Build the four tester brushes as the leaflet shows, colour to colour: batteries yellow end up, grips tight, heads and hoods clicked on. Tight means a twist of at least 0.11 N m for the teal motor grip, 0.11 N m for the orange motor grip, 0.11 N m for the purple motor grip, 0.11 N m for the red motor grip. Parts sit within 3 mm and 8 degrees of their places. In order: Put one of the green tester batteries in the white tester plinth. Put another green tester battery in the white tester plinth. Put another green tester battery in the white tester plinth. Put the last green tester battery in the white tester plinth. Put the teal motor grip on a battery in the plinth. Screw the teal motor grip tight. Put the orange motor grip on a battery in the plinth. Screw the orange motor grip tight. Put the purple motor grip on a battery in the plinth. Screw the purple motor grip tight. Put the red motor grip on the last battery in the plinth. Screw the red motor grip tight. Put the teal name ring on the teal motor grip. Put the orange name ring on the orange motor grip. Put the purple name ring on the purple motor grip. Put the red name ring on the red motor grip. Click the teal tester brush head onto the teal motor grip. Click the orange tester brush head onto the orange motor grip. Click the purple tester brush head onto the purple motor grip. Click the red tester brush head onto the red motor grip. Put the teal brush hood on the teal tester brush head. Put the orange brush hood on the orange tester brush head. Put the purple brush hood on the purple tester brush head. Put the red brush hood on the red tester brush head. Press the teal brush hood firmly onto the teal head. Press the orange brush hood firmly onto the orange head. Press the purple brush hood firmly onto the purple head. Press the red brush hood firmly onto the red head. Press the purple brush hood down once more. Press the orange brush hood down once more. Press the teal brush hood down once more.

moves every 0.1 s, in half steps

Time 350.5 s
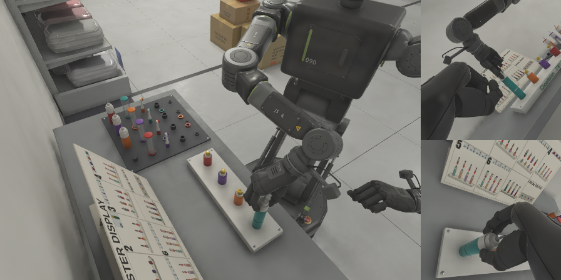C546 R536652338500600500400500490023t514526624i524563625m507565626r490543556l478542551e522597408 L596657340421561489562577484000t535435602i521458564m506460564r490462559l478463555e707603365

R501496504500514500500
Rt503513497i498494498m499492497
R500496503t503512497i499495498m499493497
Rt502511498
Rt501505499i500497499m500497499
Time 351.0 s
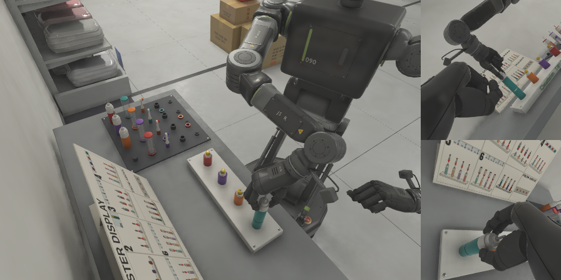C546 R536652338500600500400500496025t515525625i524564626m506565626r490543556l478542551e524598408 L596657340422561489562577485000t535435602i521458564m506460564r490462559l478463555e707603365

Rt499500500i500500501m501500500
Rt500499500i500501500m501501500
Rt500499500i500501500m500502500
R500498503t500498500i500502500m500502500
Rt500496500i500504500m500504500
Rt500492500i500509500m500509500r500498504l501498502
Rt500495499m500508499l501497503
Rt500498500i499505500m500504499r500498507l500498505
